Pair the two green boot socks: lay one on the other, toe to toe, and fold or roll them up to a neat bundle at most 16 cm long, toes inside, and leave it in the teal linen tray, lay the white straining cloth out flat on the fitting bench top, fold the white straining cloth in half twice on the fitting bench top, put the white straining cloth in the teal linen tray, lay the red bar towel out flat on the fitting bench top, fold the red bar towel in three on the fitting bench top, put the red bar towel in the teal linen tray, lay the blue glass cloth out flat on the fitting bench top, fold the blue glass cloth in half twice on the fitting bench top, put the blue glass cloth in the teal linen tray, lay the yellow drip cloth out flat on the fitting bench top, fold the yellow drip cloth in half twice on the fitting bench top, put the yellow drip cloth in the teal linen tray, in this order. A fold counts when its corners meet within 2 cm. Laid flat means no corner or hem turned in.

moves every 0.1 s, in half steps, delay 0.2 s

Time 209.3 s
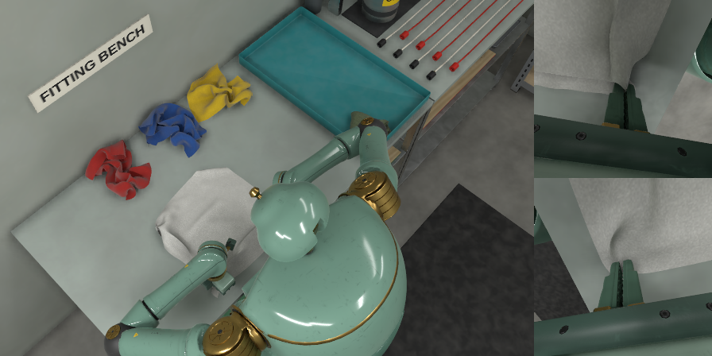C561 R521893431500600502427499568003e588839473 L470893378498600501571502429002e428840328

L508502501
R505510504 L508504501
hold
R505512504
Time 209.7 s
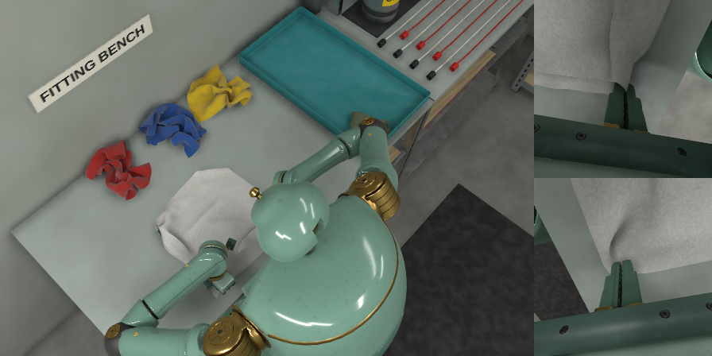C561 R521893431500600501426499568001e589839473 L470894378497600501571503429002e428840328

hold
hold
R505510504
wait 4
R504500505 L505492504499498498500
R502488506499500498500 L504480505
R497472510 L500464507
R494462512 L498454511
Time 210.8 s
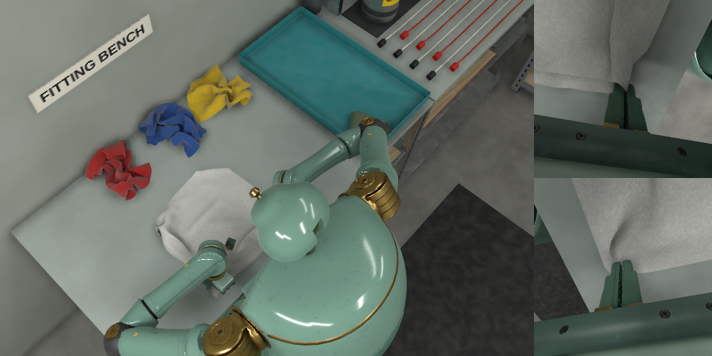C561 R521892431500600501426499568001e589839473 L470892378497600500571502430002e427839328

R492456516 L496448515
R490452520 L494444519498498497500
R487450522 L491442522499498498500
R485448524501500502500 L487442522501500502500
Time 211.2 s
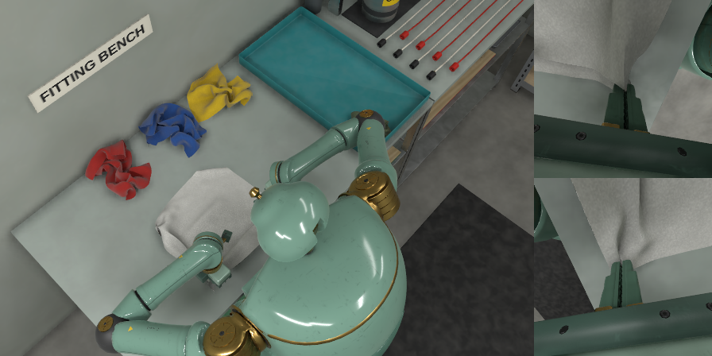C561 R518883433500600501426499568001e586833476 L468882380498600500571502430002e424832331

R481450524502500503500 L484446522502500503500
R478450524504500505500 L482448523504500505500
R476454528504500505500 L480446527504500505500e485480451
R477456532502500506500 L478446531502500503500
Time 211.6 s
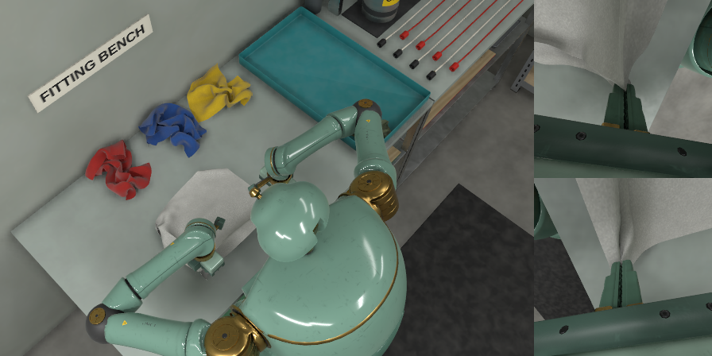C561 R514870438499600503426497568001e583825479 L463870384496600502572504430002e422821334

R474456532502500506500e418470504 L480448533502500503500
R473456530504502505500 L481448532505500504500
R475456526502500503500 L480448533505500504500
R476454528502500503500 L475448534504500505500
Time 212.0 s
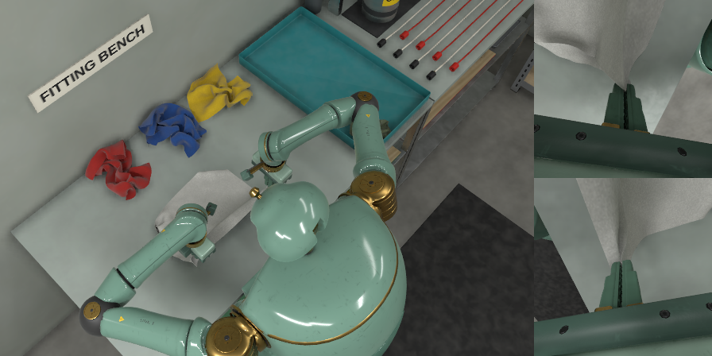C561 R508859444495600506426493567001e580818481 L457859390493600504571508430002e420812336

R477452532504500505500 L474450535504500505500
R475452534504500505500 L474452535505500504500
R475452534502500506500 L475450534505500504500
R475454534502500506500 L474450532505500504500
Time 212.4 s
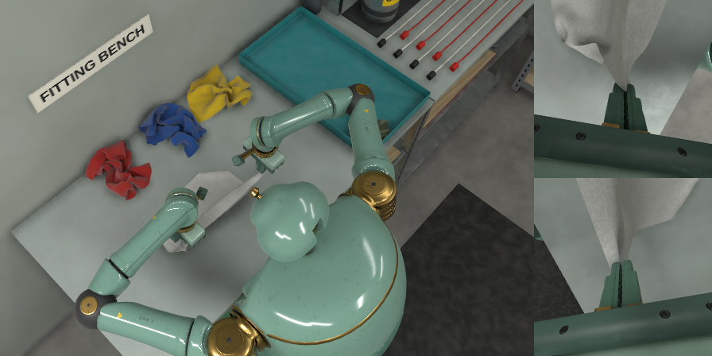C561 R502848450493599509427489567001e576811482 L451848396490599507571512431002e420804338

R472454533504500505500 L476452531504500505500
R470456530504500505500e409468489 L476452528504500505500e492508466
R470456530504500505500 L476452531505500504500
R470458530504500505500 L478452534505500504500
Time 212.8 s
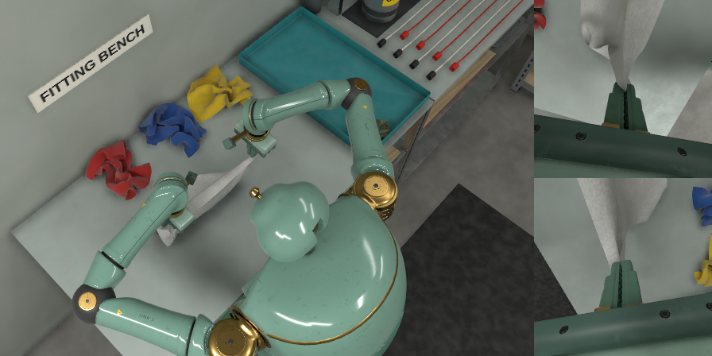C561 R495838456490599511427485567001e573805482 L444837402487599510571516431002e421797339

R470458533505500506500 L476452538504500505500
R471458534505500506500 L474454539504500505500
R471458534504500505500 L473456538505500504500
R470458530504500505500 L472456536505500504500
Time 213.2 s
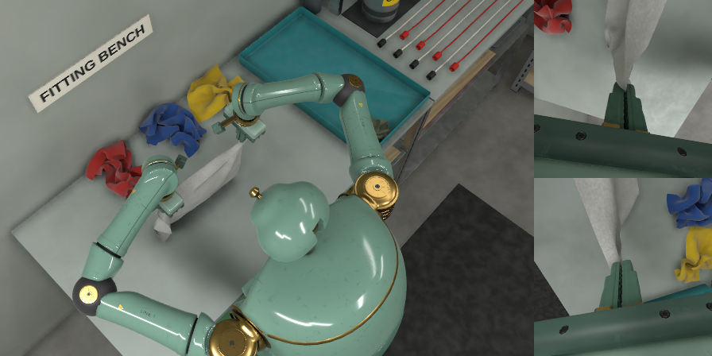C561 R488828463487598514428481566001e568800482 L437827409484598512570520432002e423791342

R468460531505500506500 L471454534506500505500
R471460534 L470452533506500505500
R472460536502500506500e404478469 L470452533505500504500
R472456539505500506500 L472454533504500505500
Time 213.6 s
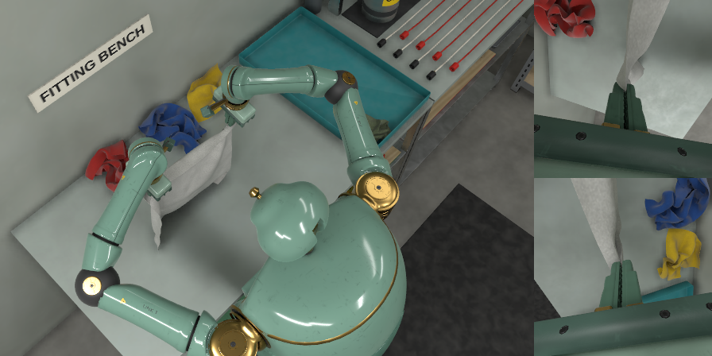C561 R480818469485597517428477566001e563795480 L430817416481597515570524432002e425787346

R472458536505500506500 L471456534505500506500
R472458533505500506500 L471454534506500505500
R473462530505500506500 L474458532505500504500e499522508
R476466528504500505500 L476464528505500504500
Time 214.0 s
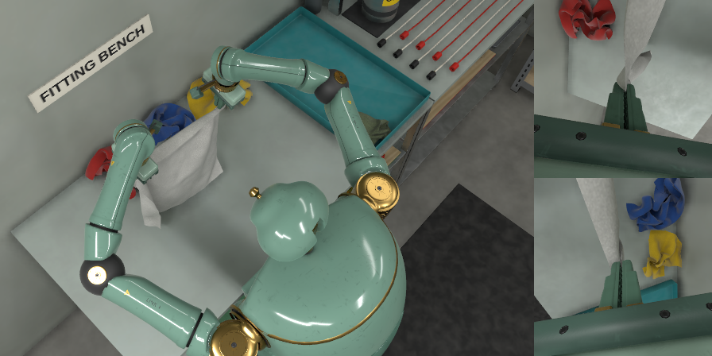C561 R473808477481596519429473565001e557791478 L422808423478596518569528433002e428782351

R482476523504500505500 L482474523504500505500
R489484516 L490480517
R497494510 L500488510
hold
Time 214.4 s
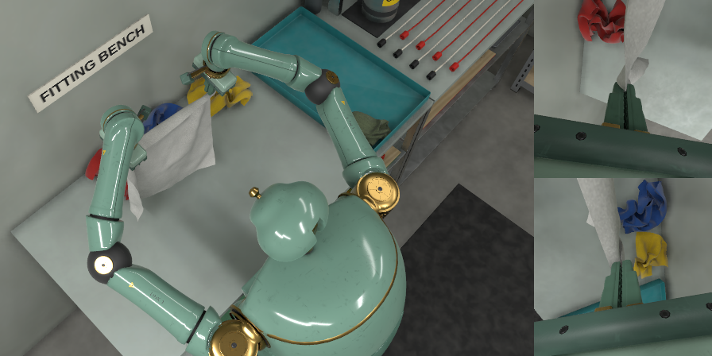C561 R467802482479595522430470565001e551787476 L416801429476595520568531434002e432781356

R506502501 L506498501
hold
hold
hold
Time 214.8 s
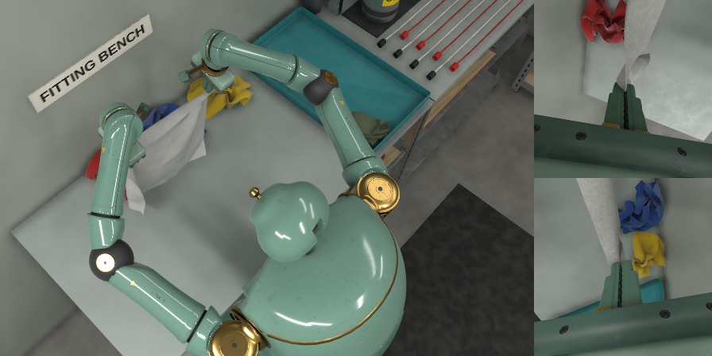C561 R467801483479595522430470565001e550787475 L416800429476595520568531434002e433780357

R504500499
L507498500
hold
hold
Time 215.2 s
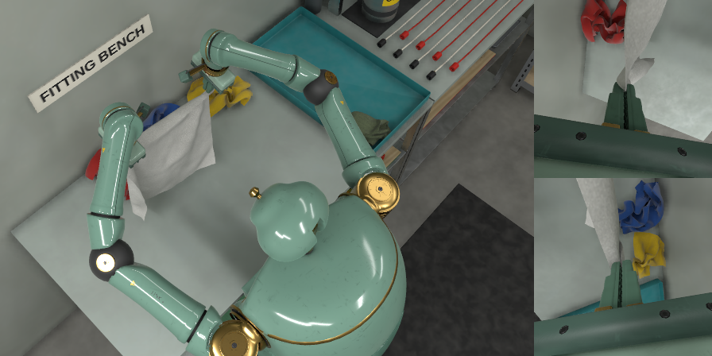C561 R466801483479595522430470565001e550787475 L416800429476595520568531434002e433780357

hold
hold
hold
hold
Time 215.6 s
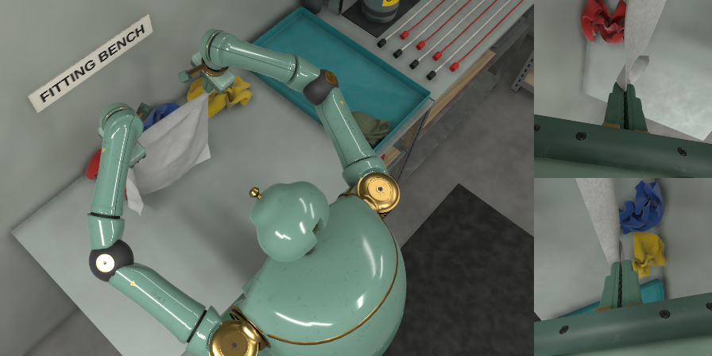C561 R466801483479595522430470565001e549787475 L416800429476595520568531434002e433780357

hold
hold
hold
hold
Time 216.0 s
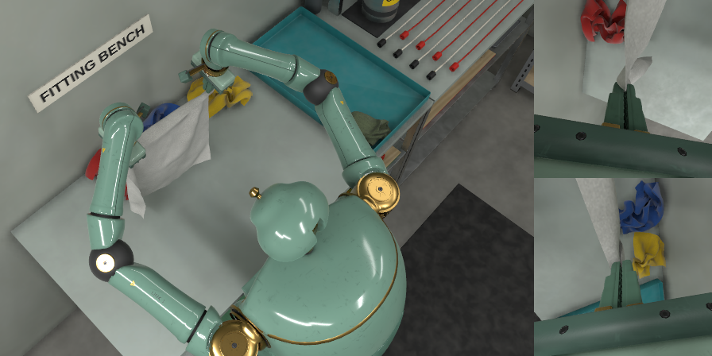C561 R466801483479595522430470565001e549787475 L416800429476595520568531434002e433780357

hold
hold
hold
hold
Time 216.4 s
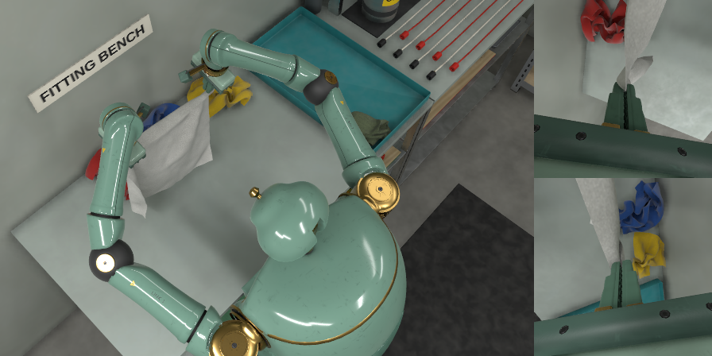C561 R466801483479595522430470565001e549787475 L416800429476595520568531434002e433780357

hold
hold
hold
hold
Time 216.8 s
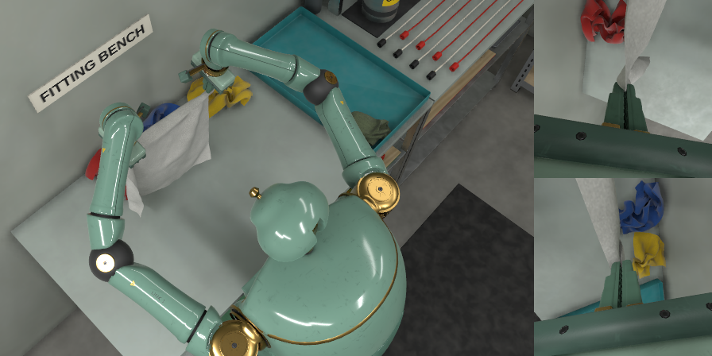C561 R466801483479595522430470565001e549787475 L416800429476595520568531434002e433780357

hold
R506502501
Re432490463 Le483526480
Re434488462 Le483522480
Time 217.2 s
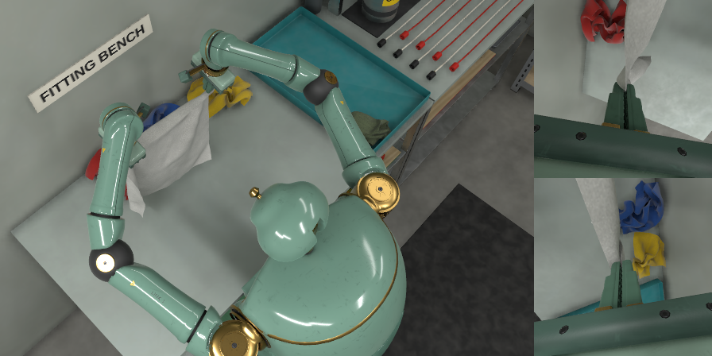C561 R466801483479595522430470565001e549787475 L416800429476595520568531434002e433780357

Re436486461 Le484520479
R506504501e437484460 L507502502e484520479
Re437484460 Le486518478
R506504501e437482460 Le488516477
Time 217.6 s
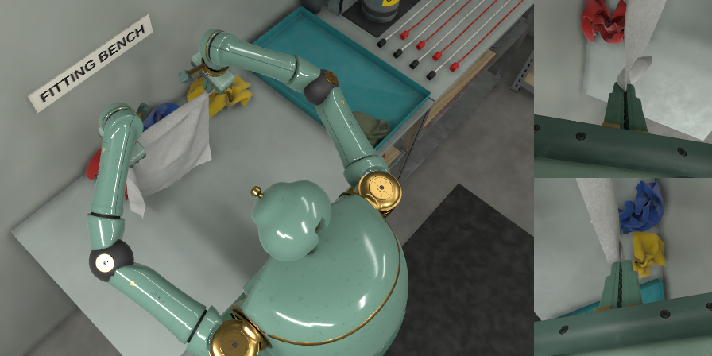C561 R467801483479595522430470565001e550787475 L416800429476595520568532434002e433780357

Re439480459 L507500500e486516475
Re439478459 Le488514474
Re439478459 Le489514476
Re439478459 Le490512477
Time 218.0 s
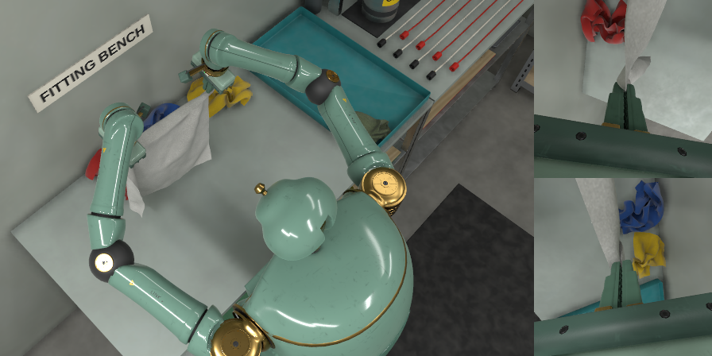C561 R467801483479595522430470565001e551785474 L416800429476595520568532434002e434778356

Re439478459 Le492512476
Re438476457 Le492510476
Re439476456 Le494508475
R504504499500500503500e439474456 Le494506475
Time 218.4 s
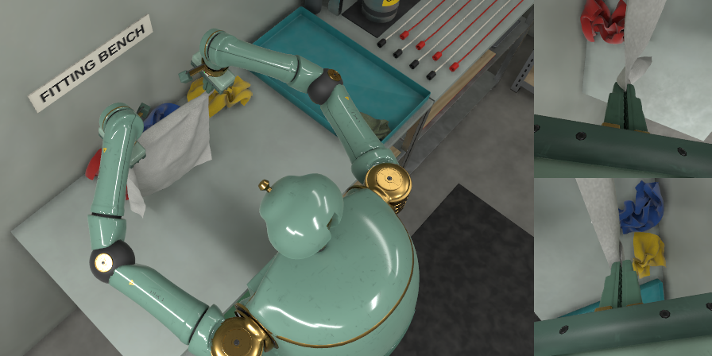C561 R466801483479595522430470565001e552783472 L416800429476595520568531434002e435776355

Re439472456 Le495502474
Re439470456 Le495502474
R507502500e439468456 Le495500474
R507502500e439468456 L509498498e495500474
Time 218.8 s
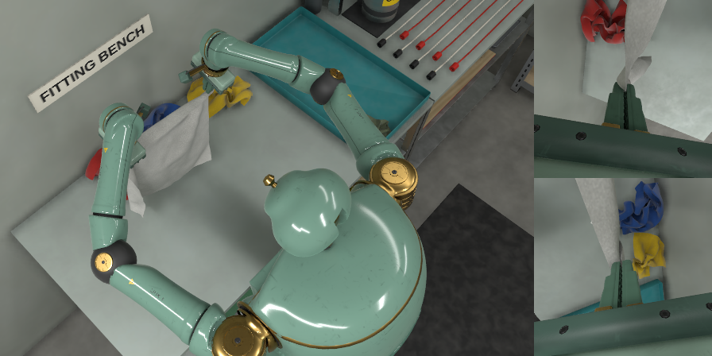C561 R466801483479595522430469564001e553780470 L416800429476595520568532434002e436774354

Re438466457 Le496496475
R504502499e436466455 Le496496475
Re436464455 Le496494475
R506502498e436464455 Le498492474
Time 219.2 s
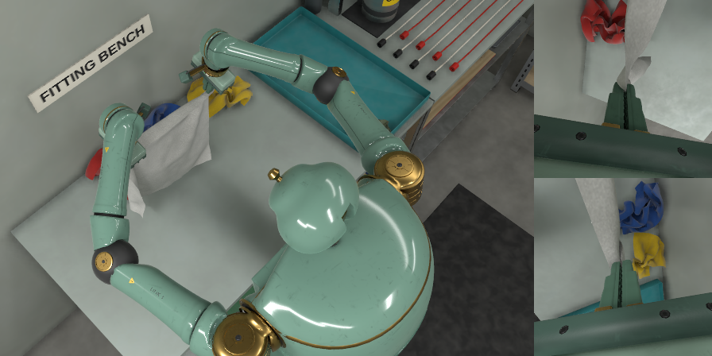C561 R466801483479595522430469564001e555777468 L416800429476595520568532434002e438770352

R506500498e436462455 L507498500e499490476
Re436462458 Le498492477
Re434466459 Le496494478
Re433472461 L507498500e494496479
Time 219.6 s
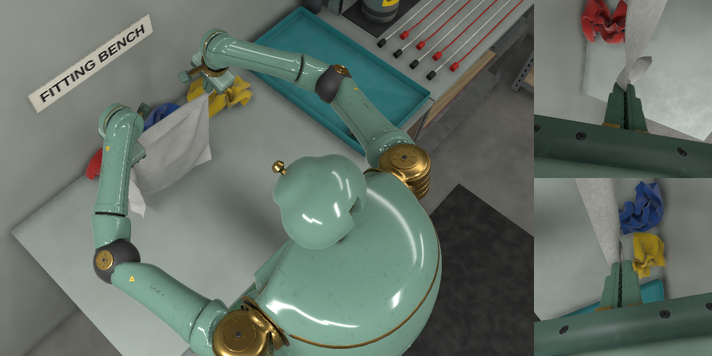C561 R466801483479595522430469565001e556772466 L416800429476595520568532434002e440766351

R505498496500498503500e433474461 Le494498479
R505498496
Re430476463 Le491500482
hold
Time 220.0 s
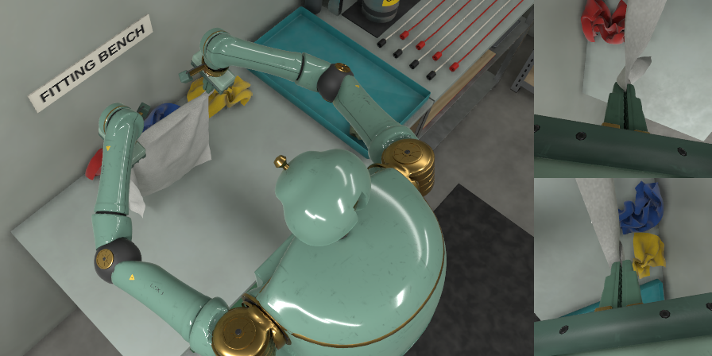C561 R467801483478595522430469564001e557770465 L416800429476595521568532434002e441764350

hold
hold
hold
R504498495
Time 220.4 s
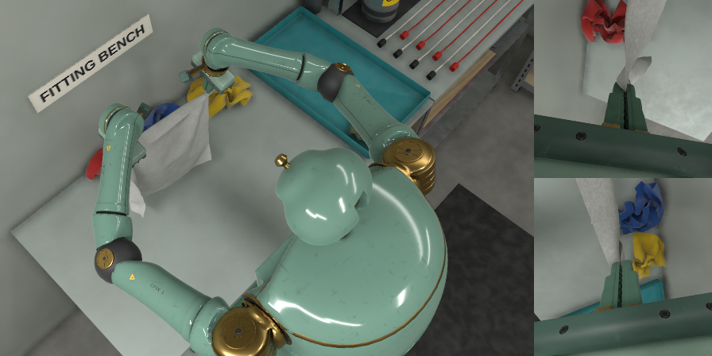C561 R467801483479595522430469565001e557769464 L416800429476595521568532434002e441763350

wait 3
R512500489498498501500 L517498492499500498500
R523502480497498500500 L527498482498500497500
R534502472495500496500 L537498472495500496500
R540502463494500495500 L543498468494500495500
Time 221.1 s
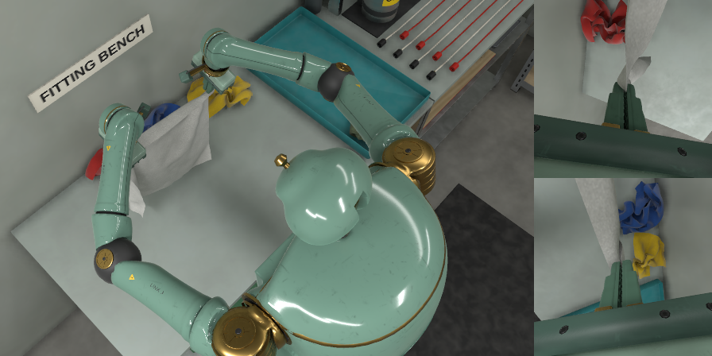C561 R467801482479595522430470565001e558769465 L417800429476595520568531434002e441763350

R545502456494498495500 L550496463492500493500
R550502450492498493500 L555496456491502492500
R551502449491500492500 L557498452491502492500
R551502451490500493500 L557498452491500492500
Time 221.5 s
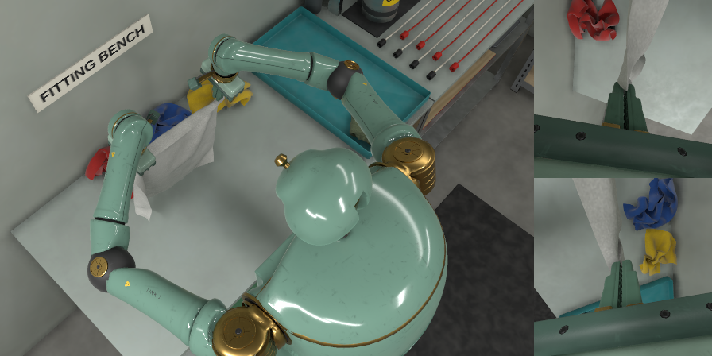C561 R475801475482597519429474566001e564769467 L424800422479596517569527433002e438763345

R552504453490500493500 L556500455493500490500
R554502455491500492500 L556500458491500492500
R555504453491500492500 L556502458491500492500
R556504455491500494500 L556502455491500492500
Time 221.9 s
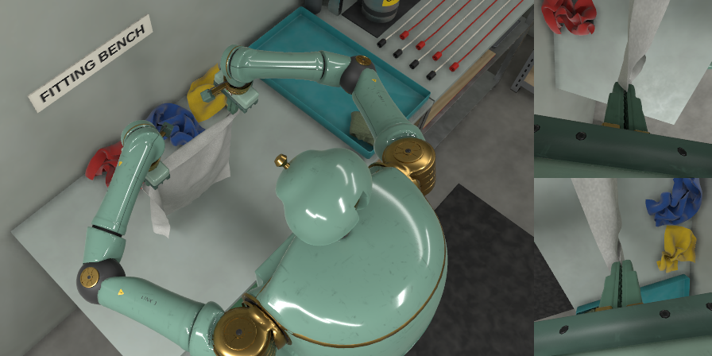C561 R485801464487598514428482567001e571768469 L435800411485598513570520431002e435761339

R558506457491500494500 L555502453491500492500
R558504457491500492500 L558500454493500490500
R556504455491500492500e448480494 L562500456494500492500e483516440
R555502453492500493500 L562502456492500493500
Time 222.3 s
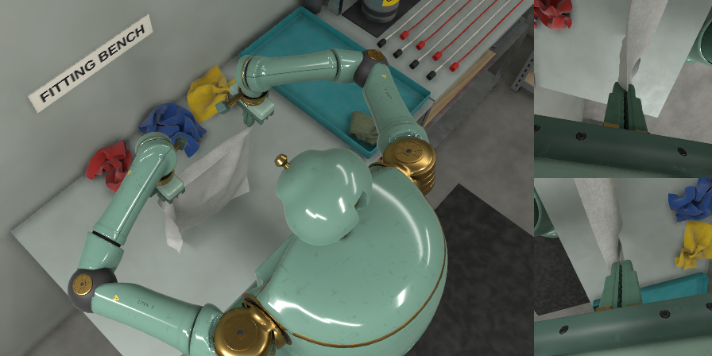C561 R496801454492599509427488567001e578765471 L445801401489599507570513430002e432758334

R557502452491500494500 L559502455492500493500
R558502454491500494500 L559498455494500492500
R557504452492500493500 L560498453494500492500
R554506449492500493500 L560498453492500493500
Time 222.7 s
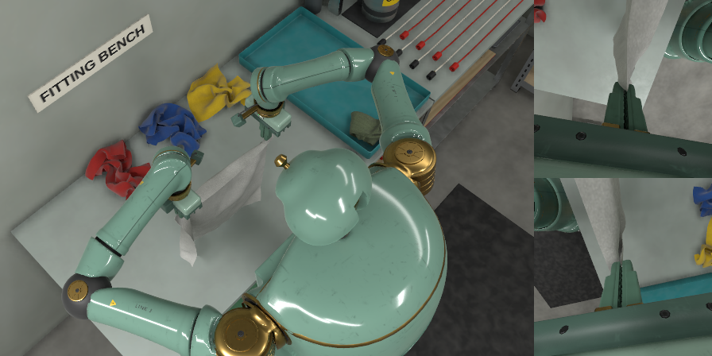C561 R507800443497600505427495568001e584762472 L456801390494600503571506430002e431756330

R554506452492500493500e434486495 L559500455492500493500e487518432
R553506457491500494500 L559502458493500490500
R554508459491500494500 L557502459494502492500
R554508459492500493500 L558502461494502492500
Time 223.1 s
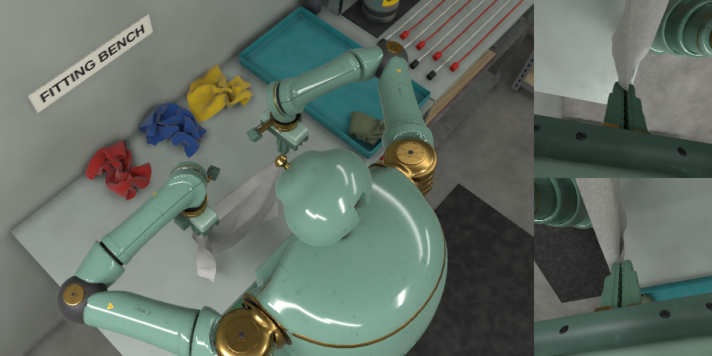C561 R518801432502600501426501568001e588760473 L467801379498600499571501430002e430754328

R552506463492500493500 L556502465494500492500
R549510468492500493500 L554506469492500493500
R548524467492500496500 L551518471492500493500
R543540468492500493500 L548532474495500494500
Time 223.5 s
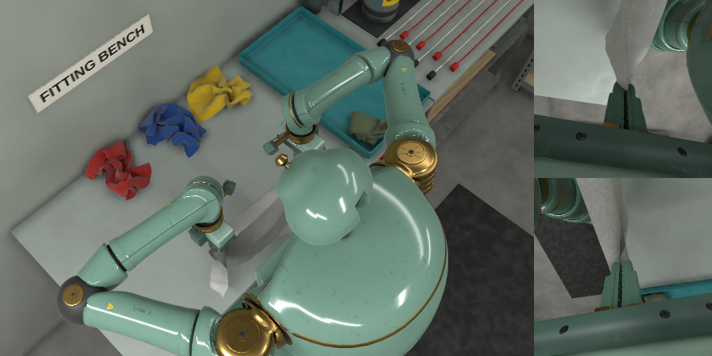C561 R528801423506600497427507568001e592759473 L477802369503600495571494429002e430753328

R530554480492500493500e416534495 L537546482496500495500e486568418
R522562489494498495500 L526556491496500495500
R515570496497498500500 L517564500
R509574498 L515568504
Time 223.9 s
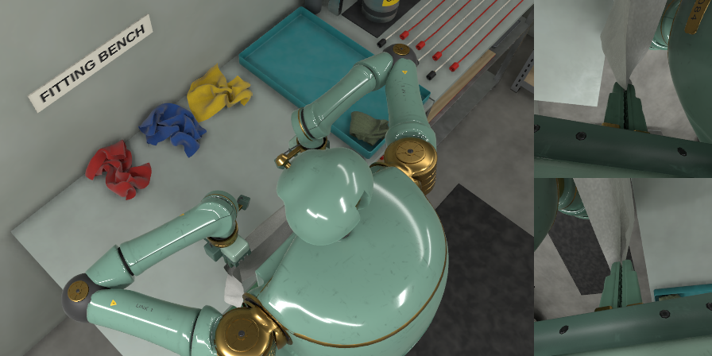C561 R536808416511599492428513568001e593763472 L485808362506599491570489430002e431759330

R504576499501500504500 L514570505
R501574504 L512568506502498499500
R494568512e431550485 L503560510
R488560517 L495552516
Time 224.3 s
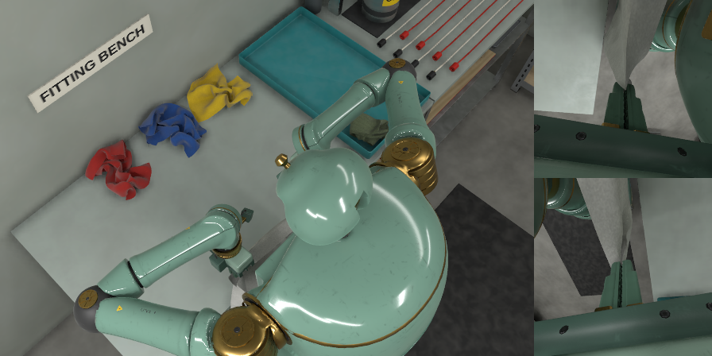C561 R537822414512599492427514567001e595774470 L487823362507599490570488430002e433772327

R480554527 L483546528e499536416
R472550539 L475544536500500500500
R462548543 L465540544
R456544545 L462538546
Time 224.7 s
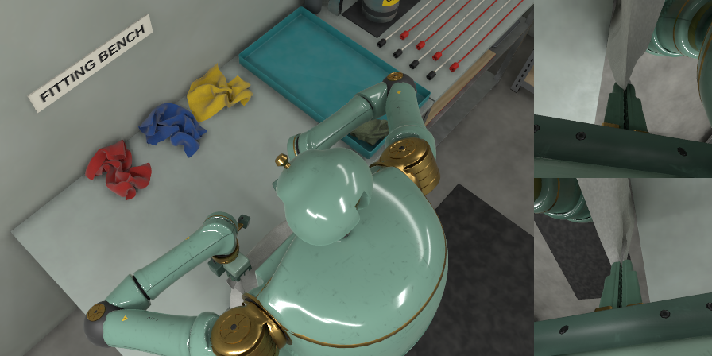C561 R534834417511599492427514567001e596782467 L484834364508599491570488430002e435782323

R458542547 L464540545
R460542547 L466540545
R464544545 L467540542
R464544542 L464540542
